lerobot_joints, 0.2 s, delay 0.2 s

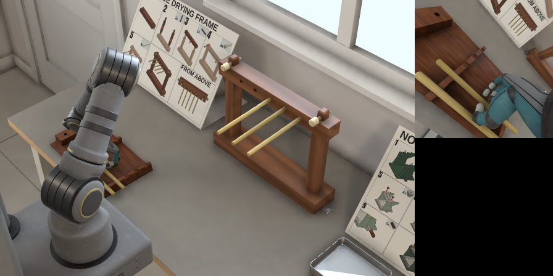R joints -12 41 44 126 102 -42 -59, 283 264 17, -34 1 -94, 94 -9 -34, 10, tips 15 23 91, 15 56 92, 6 36 62. Torso joints 551. Base. Camera -356 -891 1280, 49 56 -67, 74 -67 -2
{"j1.pos": -12.0, "j2.pos": 41.0, "j3.pos": 44.2, "j4.pos": 125.7, "j5.pos": 101.6, "j6.pos": -42.1, "j7.pos": -58.9, "grip.pos": 12, "thumb_x.pos": 14.6, "thumb_y.pos": 23.2, "thumb_z.pos": 90.5, "index_x.pos": 14.9, "index_y.pos": 55.6, "index_z.pos": 92.1, "middle_x.pos": 5.6, "middle_y.pos": 36.1, "middle_z.pos": 61.9, "t1.pos": 551.5, "forward.pos": 0.0, "left.pos": 0.0, "turn_left.pos": 0.0}

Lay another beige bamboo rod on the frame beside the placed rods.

{"j1.pos": -12.0, "j2.pos": 40.9, "j3.pos": 44.2, "j4.pos": 125.8, "j5.pos": 101.4, "j6.pos": -42.1, "j7.pos": -58.7, "grip.pos": 3, "thumb_x.pos": 14.6, "thumb_y.pos": 28.2, "thumb_z.pos": 90.5, "index_x.pos": 14.9, "index_y.pos": 49.6, "index_z.pos": 92.1, "middle_x.pos": 5.6, "middle_y.pos": 36.9, "middle_z.pos": 61.2, "t1.pos": 551.5, "forward.pos": 0.0, "left.pos": -0.1, "turn_left.pos": 0.0}
